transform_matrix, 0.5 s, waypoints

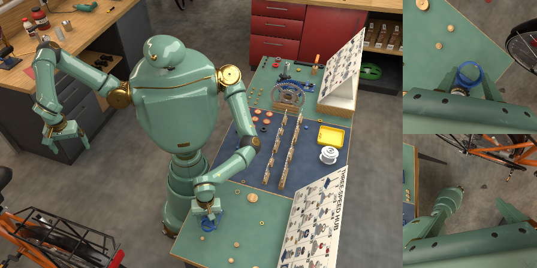R 306 -419 1269, 0 0 -100, 0 -100 0, 110. L 554 55 974, 22 -2 -98, -10 -100 0, 54. Base. Camera 1147 38 2143, -68 4 -73, 13 99 -8
right matrix: 1.000 0.003 0.003 0.306 0.003 -1.000 0.001 -0.419 0.003 -0.001 -1.000 1.269; gripper: 0.110
left matrix: 0.971 -0.099 0.216 0.554 -0.096 -0.995 -0.025 0.055 0.218 0.003 -0.976 0.974; gripper: 0.054
base: 0.000 0.000 0.000

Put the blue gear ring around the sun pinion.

right matrix: 1.000 0.003 0.003 0.306 0.003 -1.000 0.000 -0.419 0.003 0.000 -1.000 1.269
left matrix: 0.963 0.171 0.206 0.485 0.167 -0.985 0.037 0.072 0.210 -0.001 -0.978 1.044; gripper: 0.046
